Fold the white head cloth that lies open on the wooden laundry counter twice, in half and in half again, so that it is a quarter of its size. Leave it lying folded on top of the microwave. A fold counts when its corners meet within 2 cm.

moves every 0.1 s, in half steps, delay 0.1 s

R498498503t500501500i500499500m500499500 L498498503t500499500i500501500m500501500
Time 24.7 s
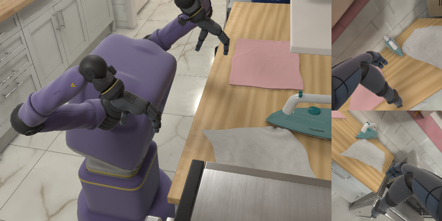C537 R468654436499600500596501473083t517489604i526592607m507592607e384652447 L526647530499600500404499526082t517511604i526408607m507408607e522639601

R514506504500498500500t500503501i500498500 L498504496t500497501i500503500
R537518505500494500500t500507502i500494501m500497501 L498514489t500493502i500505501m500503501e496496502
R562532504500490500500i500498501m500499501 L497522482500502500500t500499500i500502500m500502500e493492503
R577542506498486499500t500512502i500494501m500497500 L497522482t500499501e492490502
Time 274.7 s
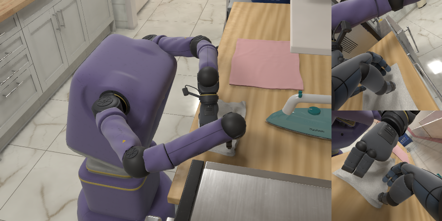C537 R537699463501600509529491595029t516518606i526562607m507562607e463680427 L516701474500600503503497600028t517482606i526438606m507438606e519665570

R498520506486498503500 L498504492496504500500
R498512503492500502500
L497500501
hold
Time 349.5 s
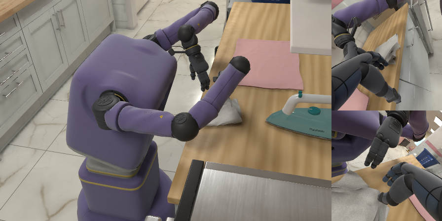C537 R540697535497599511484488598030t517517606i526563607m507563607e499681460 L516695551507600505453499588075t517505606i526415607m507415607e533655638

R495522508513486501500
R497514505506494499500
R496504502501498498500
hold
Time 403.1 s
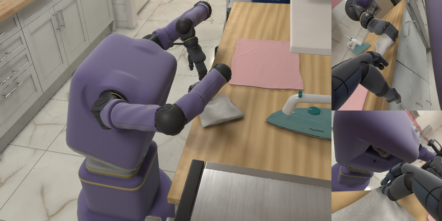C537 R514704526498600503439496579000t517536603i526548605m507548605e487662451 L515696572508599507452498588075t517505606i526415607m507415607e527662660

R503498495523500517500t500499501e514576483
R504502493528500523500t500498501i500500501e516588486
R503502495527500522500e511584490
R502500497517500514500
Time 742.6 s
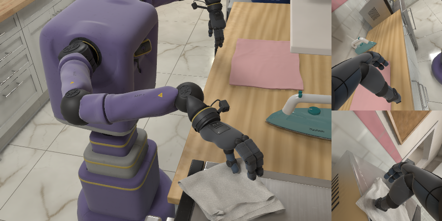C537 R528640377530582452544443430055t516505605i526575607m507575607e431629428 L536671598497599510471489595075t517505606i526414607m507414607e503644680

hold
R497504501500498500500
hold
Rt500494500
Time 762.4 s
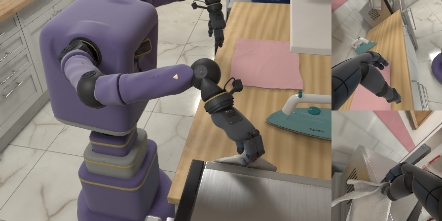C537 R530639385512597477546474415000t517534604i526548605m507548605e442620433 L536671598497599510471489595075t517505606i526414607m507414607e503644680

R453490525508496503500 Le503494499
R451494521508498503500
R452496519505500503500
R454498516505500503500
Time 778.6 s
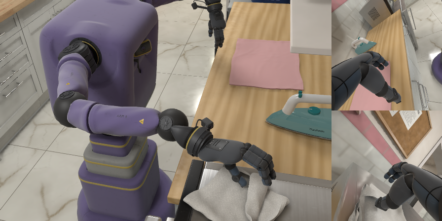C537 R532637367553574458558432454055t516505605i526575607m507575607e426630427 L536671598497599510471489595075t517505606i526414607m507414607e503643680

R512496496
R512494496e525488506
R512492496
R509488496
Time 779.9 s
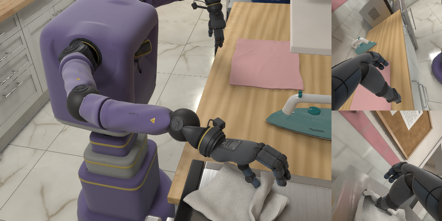C537 R538634365554572456556430455055t516505605i526575607m507575607e436627429 L536671598497599510471489595075t517505606i526414607m507414607e503644680

R513486494498506496500
R516488494498506496500
R517494492496506495500
R517498492496504495500
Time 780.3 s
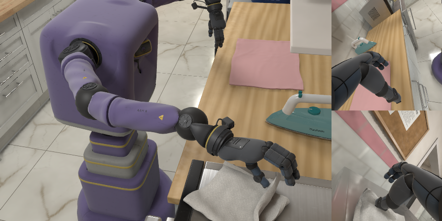C537 R541633363554570453552428454055t516505605i526575607m507575607e440627431 L536671598497599510471489595075t517505606i526414607m507414607e503644680

R517500492496506495500
R515504491495508497500
R514508492497508498500
R512508493499506497500
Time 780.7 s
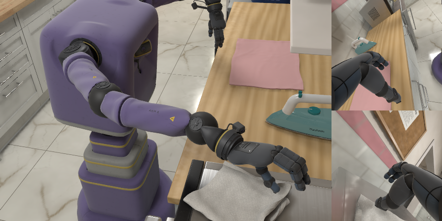C537 R546634360554567448548425454055t516505605i526575607m507575607e448629434 L536671598497599510471489595075t517505606i526414607m507414607e503644680

R506504499
R499500502
hold
hold
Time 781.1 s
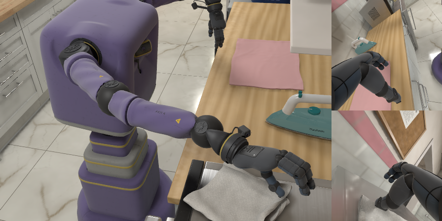C537 R547635359553566447546425453055t516505605i526575607m507575607e452630436 L536671598497599510471489595075t517505606i526414607m507414607e503644680

hold
hold
hold
R494496506
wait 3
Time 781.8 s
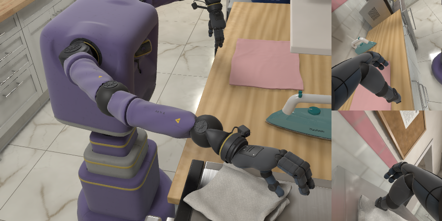C537 R547635359553566447546425453055t516505605i526575607m507575607e452630436 L536671598497599510471489595075t517505606i526414607m507414607e503644680

R486484510498500499500
R474472514496502500500
R456470517497502498500
R447474521497502498500
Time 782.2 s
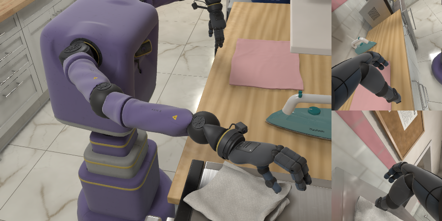C537 R545632360553565446546424454055t516505605i526575607m507575607e447630433 L536671598497599510471489595075t517505606i526414607m507414607e503644680

R438480522497502498500
R436484523497502498500
R433490524497502498500
R434496525498502496500
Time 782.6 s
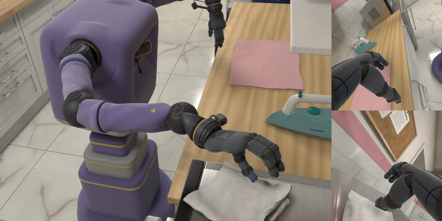C537 R531628365553563443543422455055t516505605i526575607m507575607e425632426 L536671598497599510471489595075t517505606i526414607m507414607e503644680

R437500524498502496500
R438502522497502498500
R440504523495504497500
R442508525496504495500
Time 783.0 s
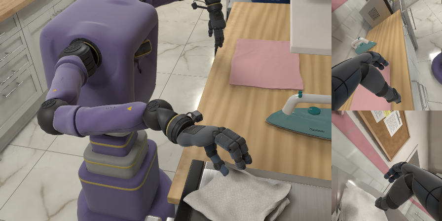C537 R519628370554560441541420456055t516505605i526575607m507575607e414635425 L536671598497599510471489595075t517505606i526414607m507414607e503644680

R444510524496504495500
R446510522493504496500
R451510521493502496500
R460508517496502495500
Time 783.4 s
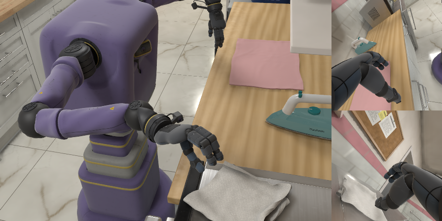C537 R507631375554556437537417458055t516505605i526575607m507575607e400637426 L536671598497599510471489595075t517505606i526414607m507414607e503644680

R479504510
hold
hold
hold
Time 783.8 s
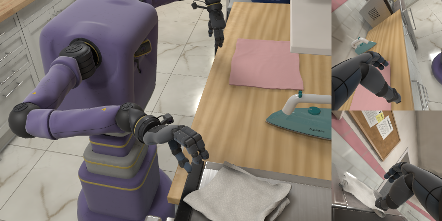C537 R502632377554553435534416459055t516505605i526575607m507575607e395638427 L536671598497599510471489595075t517505606i526414607m507414607e503644680

R496496502
hold
hold
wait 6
Re506496499
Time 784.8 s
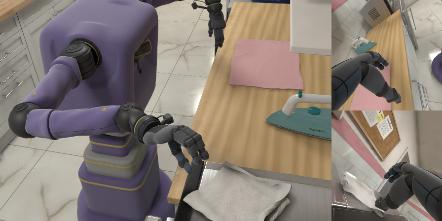C537 R502632377554554435535416459055t516505605i526575607m507575607e395638427 L536671598497599510471489595075t517505606i526414607m507414607e503644680

hold
Re506498499
Re506500499
Re506500499
R497498501e506500499
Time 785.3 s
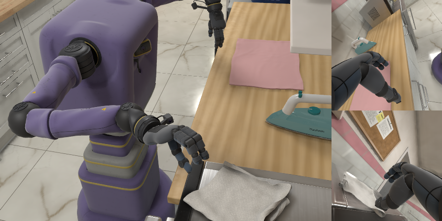C537 R502633377554554435535416459055t516505605i526575607m507575607e395637427 L536671598497599510471489595075t517505606i526414607m507414607e503643680

Re506498499
Re506498499
Re506500499
Re506500499
Re506500499
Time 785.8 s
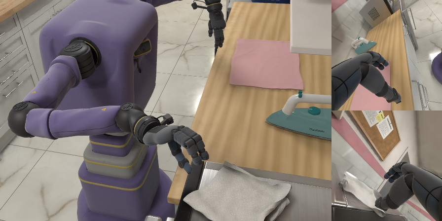C537 R502633377554554435535416459055t516505605i526575607m507575607e395637427 L536671598497599510471489595075t517505606i526414607m507414607e503643680

Re506500499
Re506500499
Re506498499
Re506498499
R498498503500502500500e506500499
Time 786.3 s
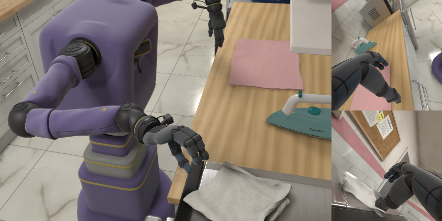C537 R501633377554554435535416459055t516505605i526575607m507575607e395637427 L536671598497599510471489595075t517505606i526414607m507414607e503643680

R501498517500512500500e517502496
R504496535500524500500e532506494
R503498544500532500500e543504492
R502500546500536500500
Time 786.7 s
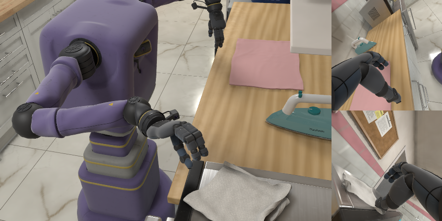C537 R502633381546554429529416455055t516505605i526575607m507575607e398638426 L536671598497599510471489595075t517505606i526414607m507414607e503644680

R504502545497538501500e584588499 Le500500500
R509506546497538501500e619670519
R506524546497548501500e634692531
R492548542499562497500
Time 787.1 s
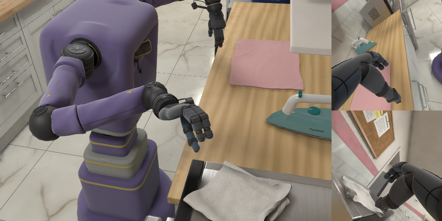C537 R507628391537549421524413458055t516505605i526575607m507575607e409639425 L536671598497599510471489595075t517505606i526414607m507414607e503644680

R475568532502576494500
R468578527502578494500
R482560531500562496500
R505516534492534497500
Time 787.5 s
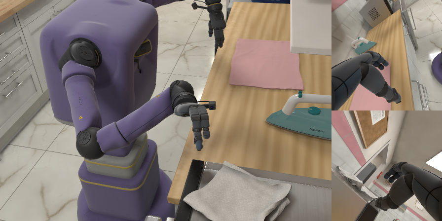C537 R507637399504545411504411455055t516505605i526575607m507575607e432665432 L536671597497599510471489595075t517505606i526414607m507414607e503644680

R505498522491516499500
hold
hold
hold
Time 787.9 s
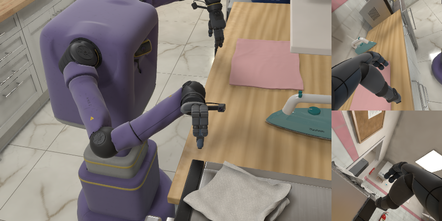C537 R508638402495541409498409459055t516505605i526575607m507575607e440669437 L536671598497599510471489595075t517505606i526414607m507414607e503644680

hold
hold
R499496497
hold
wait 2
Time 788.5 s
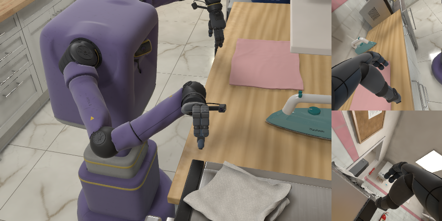C537 R508637402495541409499409459055t516505605i526575607m507575607e441669437 L536671598497599510471489595075t517505606i526414607m507414607e503644680

R506492494510490499500
R516488486517480499500
R519486481521476501500
R519488481522474502500
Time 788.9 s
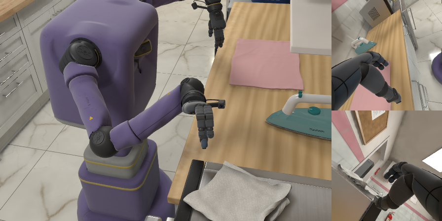C537 R511636399505550414504414450055t516505605i526575607m507575607e440667436 L536671598497599510471489595075t517505606i526414607m507414607e503644680

R520490480522474502500e494484491
R518492479522474502500
R518494476522474502500
R519496474521474504500
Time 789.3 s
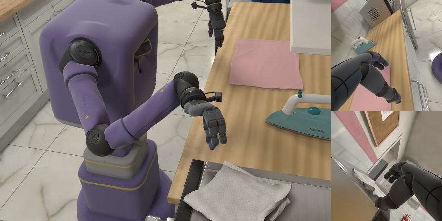C537 R516636395519565426517424438055t516505605i526575607m507575607e439664434 L536671598497599510471489595075t517505606i526414607m507414607e503644680

R517498477518476505500
R512500481514482504500
R507504481508490503500
R505508482
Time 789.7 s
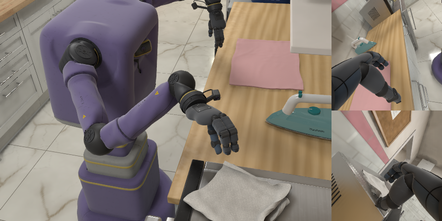C537 R520637390526573437528432433055t516505605i526575607m507575607e438662433 L536671598497599510471489595075t517505606i526414607m507414607e503644680

R504508483
R501504487
R500500493
hold
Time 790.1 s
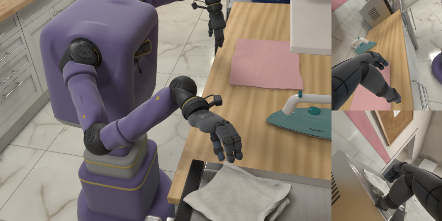C537 R521638387526573437528432433055t516505605i526575607m507575607e438662433 L536671598497599510471489595075t517505606i526414607m507414607e503644680

hold
R500496496
R502496489
R502496489
R502496489501498498500
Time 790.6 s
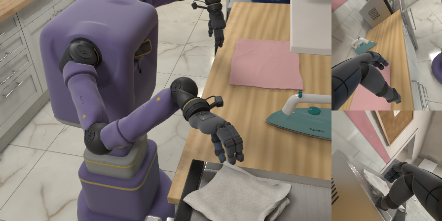C537 R521638385526573437528432433055t516505605i526575607m507575607e438662433 L536671598497599510471489595075t517505606i526414607m507414607e503644680

R502496489
R502496489500500500500
R504496490
R504496490
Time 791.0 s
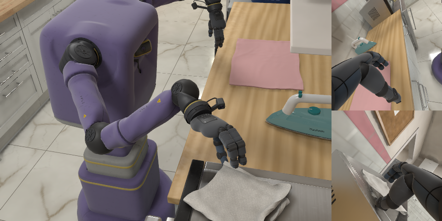C537 R522638383527573438529432432055t516505605i526575607m507575607e439661433 L536671598497599510471489595075t517505606i526414607m507414607e503644680

hold
R498496499
hold
hold
R500496500
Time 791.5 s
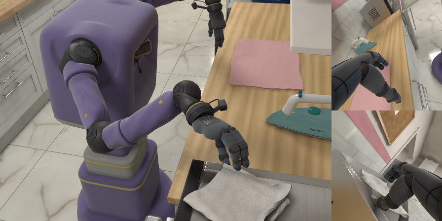C537 R523638381527573438529432432055t516505605i526575607m507575607e440661434 L536671598497599510471489595075t517505606i526414607m507414607e503644680

R502494497
R503492495
R504492493
R504494493
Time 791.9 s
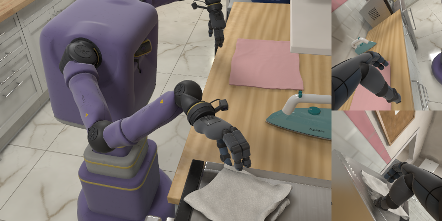C537 R524637380527573438529432432055t516505605i526575607m507575607e442660434 L536671598497599510471489595075t517505606i526414607m507414607e503644680

R502492494
R499494497
hold
hold
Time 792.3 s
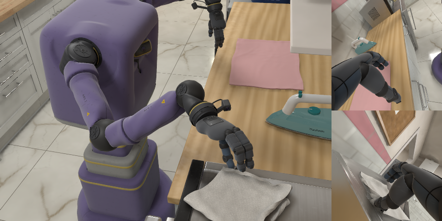C537 R525636379527573437529432432055t516505605i526575607m507575607e443660434 L536671598497599510471489595075t517505606i526414607m507414607e503644680

hold
R500496496
R504496490498500499500
R505496492
R504496493
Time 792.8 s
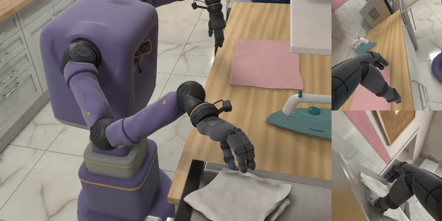C537 R526636377527573437528432433055t516505605i526575607m507575607e444659434 L536671598497599510471489595075t517505606i526414607m507414607e503644680

R500496496
hold
hold
hold
hold
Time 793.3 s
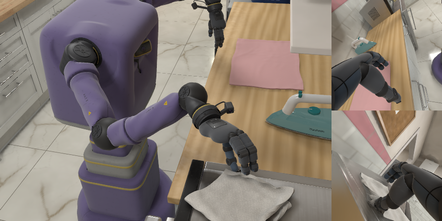C537 R527636377527573437528431433055t516505605i526575607m507575607e444659435 L536671598497599510471489595075t517505606i526414607m507414607e503644680

R496498502
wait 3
R498488503
R497480505502500501500
R495476511
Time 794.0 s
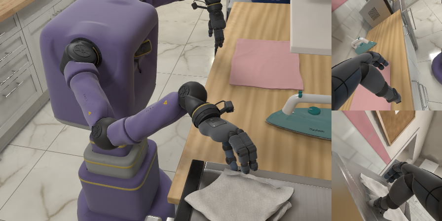C537 R526635377527573437528432433055t516505605i526575607m507575607e444659434 L536671598497599510471489595075t517505606i526414607m507414607e503644680

R490476520
R480480532503500502500
R469488544510500504500e488496492
R466496550516500505500
